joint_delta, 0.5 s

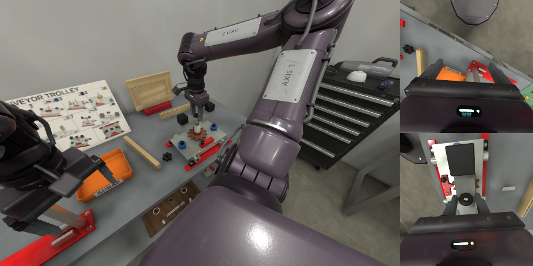R joints 10 133 -22 107 -68 37 -145, 342 -523 176, 0 0 -100, 92 -40 0, 42. L joints 136 4 -101 100 -73 43 -172, 371 -62 222, 0 0 -100, 0 100 0, 110. Torso joints 669. Camera 93 -77 536, 34 -65 -68, -89 -46 0

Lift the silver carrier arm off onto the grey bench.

R502511505495492515493490 L500500500501500500500500
